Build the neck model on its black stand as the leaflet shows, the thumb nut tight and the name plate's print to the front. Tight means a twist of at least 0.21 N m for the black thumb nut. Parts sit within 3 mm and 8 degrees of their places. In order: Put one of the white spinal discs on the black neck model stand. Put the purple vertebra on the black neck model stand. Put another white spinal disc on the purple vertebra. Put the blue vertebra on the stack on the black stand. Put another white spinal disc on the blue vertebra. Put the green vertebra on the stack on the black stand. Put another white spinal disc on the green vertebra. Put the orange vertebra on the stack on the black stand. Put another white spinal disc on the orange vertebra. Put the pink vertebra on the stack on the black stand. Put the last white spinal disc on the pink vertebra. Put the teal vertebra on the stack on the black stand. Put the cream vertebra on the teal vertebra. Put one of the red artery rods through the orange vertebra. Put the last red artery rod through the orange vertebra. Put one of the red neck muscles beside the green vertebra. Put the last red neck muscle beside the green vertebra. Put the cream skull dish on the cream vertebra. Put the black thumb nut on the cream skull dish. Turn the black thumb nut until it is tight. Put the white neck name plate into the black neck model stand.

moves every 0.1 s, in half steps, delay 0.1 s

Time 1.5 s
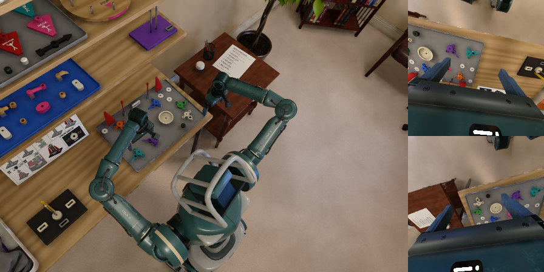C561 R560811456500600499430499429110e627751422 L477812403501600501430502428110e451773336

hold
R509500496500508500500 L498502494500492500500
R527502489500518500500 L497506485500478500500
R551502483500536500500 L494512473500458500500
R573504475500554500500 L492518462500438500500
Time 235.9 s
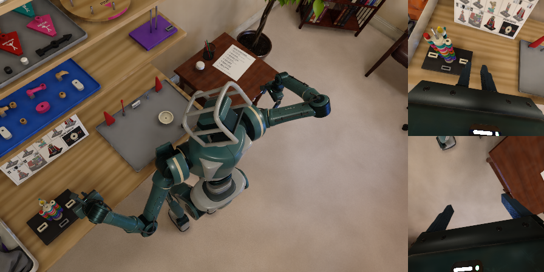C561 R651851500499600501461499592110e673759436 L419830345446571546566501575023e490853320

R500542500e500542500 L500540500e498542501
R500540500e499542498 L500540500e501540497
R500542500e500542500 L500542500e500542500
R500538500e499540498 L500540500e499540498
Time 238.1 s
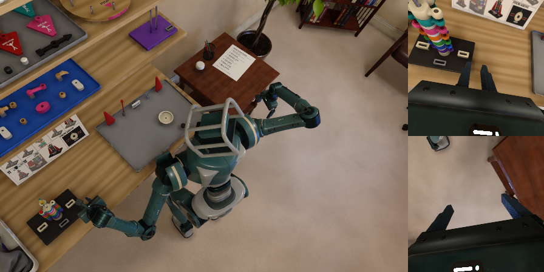C561 R651871500499600501461499592110e672782435 L419851345446571546566501575023e489875319

hold
hold
hold
L505490521500502500500e508486485
L512478549500504500505e515468465
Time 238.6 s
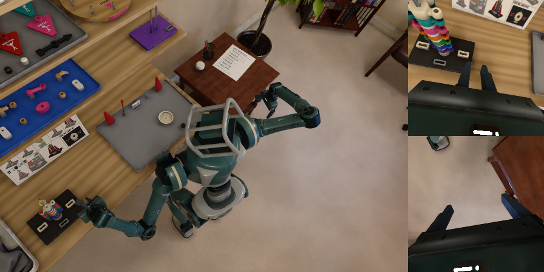C561 R651871500499600501461499592110e672782435 L419850346446571546566501575023e489875319

L519462580500508500500e505450455
L523450606500510500500e476444463
L527448619500512500500e457434470
L529450623500514500500
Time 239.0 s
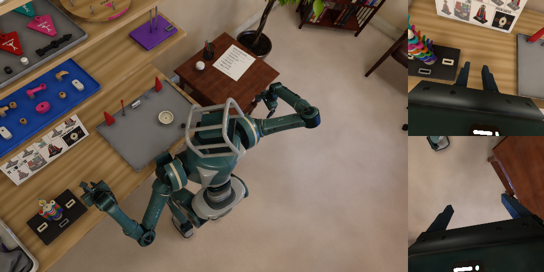C561 R651871500499600501461499592110e672782435 L424840367450571549571502570028e485862310

L531454623502514500500
L530456625502512500500e409436516
L530460625502512500500e405428527
L532466627500514500505e405420537
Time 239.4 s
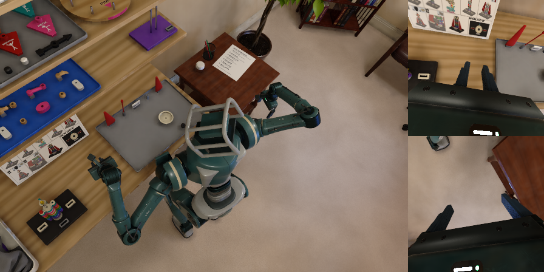C561 R651871500499600501461499592110e672782435 L431831394455571554577501563028e467847312

L532474629500514500500
L531480631502514502500
L531490633502514502500
L531498635502514500500
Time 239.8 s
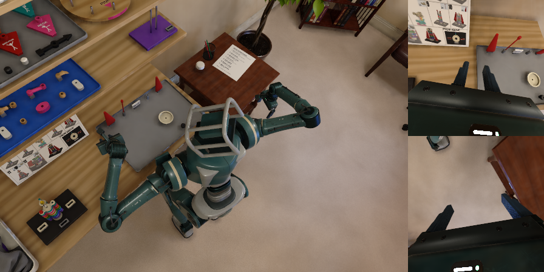C561 R651871500499600501461499592110e672782435 L437827418460571557583501556033e453833321

L529510631502512500500
L528520629502512500500
L528526629500514502500
L528530629500514502504e469444610
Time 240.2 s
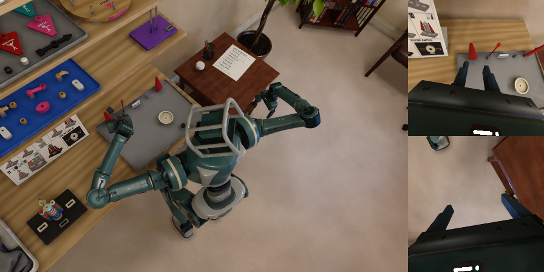C561 R651871500499600501461499592110e672782435 L445831449466572561588501547033e438812346

L522536626502512500500e478456607
L512542616502510500497e487472601
L502542589502506502500e492490578
R500500500 L493534560e496500551
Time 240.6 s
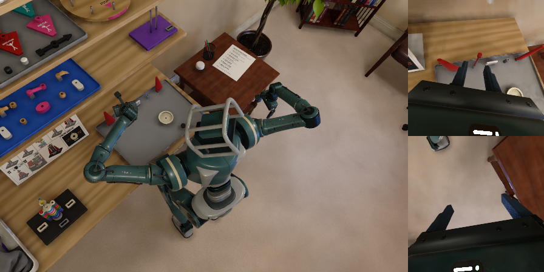C561 R651871500499600501461499592110e672782435 L449840473471572563591501541034e435805367

L490520528
L493506509
hold
L498498500500502500500
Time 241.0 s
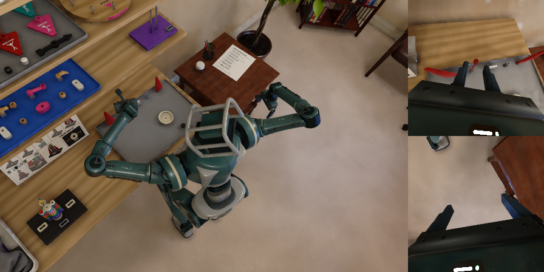C561 R651871500499600501461499592110e672782435 L448842477470571564591501541034e434806370

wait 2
L500500500
hold
L500502502
L494514515
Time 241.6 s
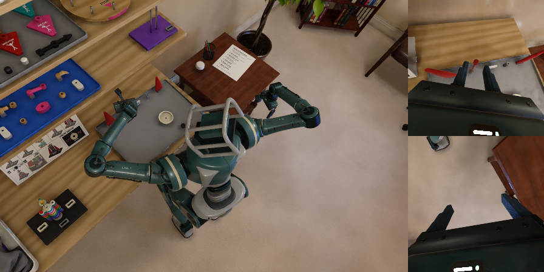C561 R651871500499600501461499592110e672782435 L448842477471571564592501540034e434806370

L486526528
L485530533
L490524526
L494514515
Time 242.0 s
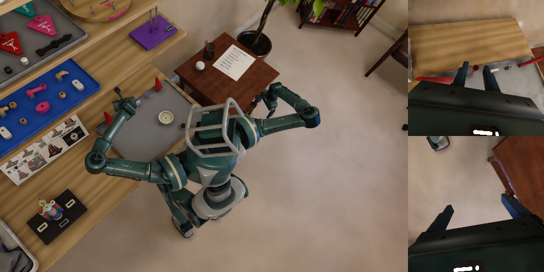C561 R651871500499600501461499592110e672782435 L445848483471571564592501540034e434807375

hold
hold
hold
L500498500500500500497
hold
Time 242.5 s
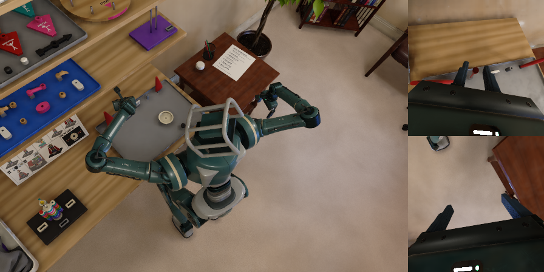C561 R651871500499600501461499592110e672782435 L445849484471571564592501540034e434808376

L500500500
L500500500500500500497
hold
L500500500500500500497
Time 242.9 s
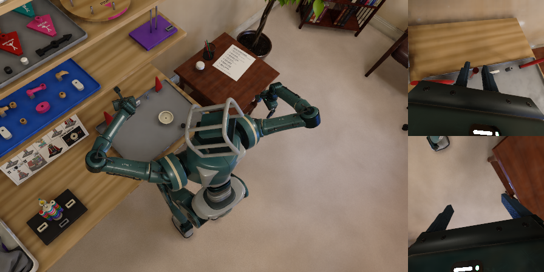C561 R651871500499600501461499592110e672782435 L445848484471571564592501540028e434808376

hold
L500500500500500500497
hold
L500500500500500500497
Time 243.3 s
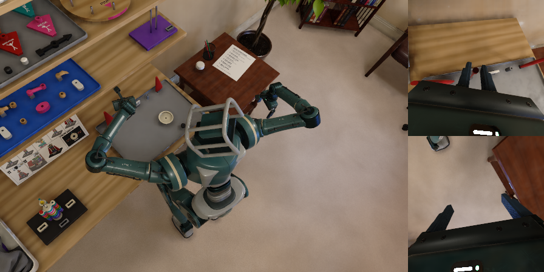C561 R651871500499600501461499592110e672782435 L445848484471571564592501540022e434808376

hold
L500500500500500500497
hold
L500500500500500500497
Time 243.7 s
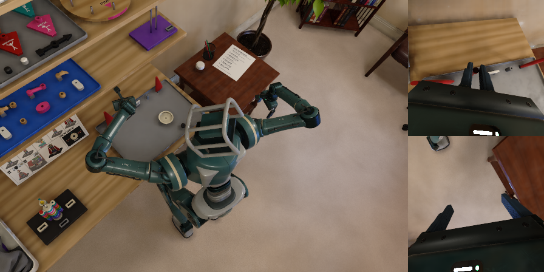C561 R651871500499600501461499592110e672782435 L445848484471571564592501540016e434808376

hold
L500500500500500500497
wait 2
L502492500500500500497
L502476498
L501462496
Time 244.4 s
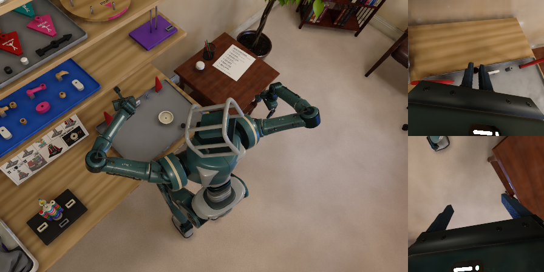C561 R651871500499600501461499592110e672782435 L445847484471571564592501540013e434807376

L499456496
L508456487e504478489
L525460466
L532458434500498500500
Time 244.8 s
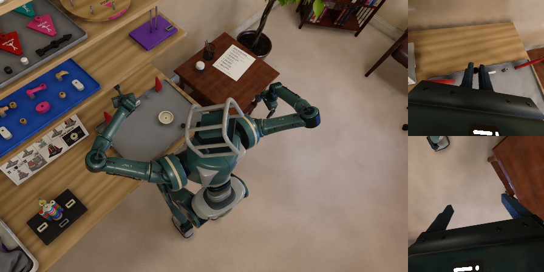C561 R651871500499600501461499592110e672782435 L446838481471571564592501540013e435803373

L530458404500496500500
L515454386500494500500
L490452382500490500500
L471450381500488500500
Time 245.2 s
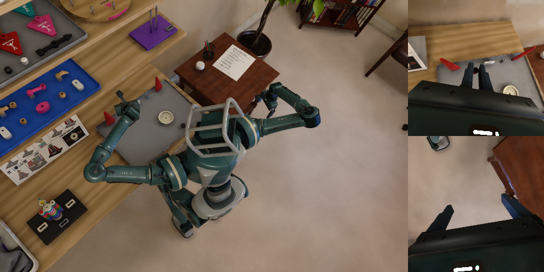C561 R651871500499600501461499592110e672782435 L451829460469571564590501543013e436806354

L463448380498488500500
L459448381498488500500
L459450381498488498500
L459454381498488498500
